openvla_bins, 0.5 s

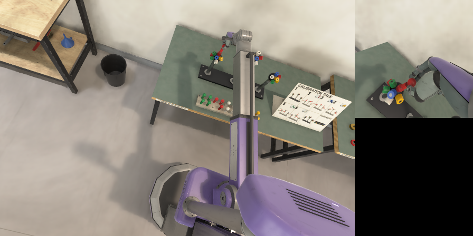R 293 -448 1217, -21 34 92, 11 -92 37, 16, tips 15 33 121, 24 65 123, 6 64 123, -8 29 64, -17 31 56. Base. Camera 1960, 20 -33 -92

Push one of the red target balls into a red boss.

127 130 133 128 128 128 5 128 128 128 128 128 128 128 128 128 128 128 128 128 128 128 128 128 128
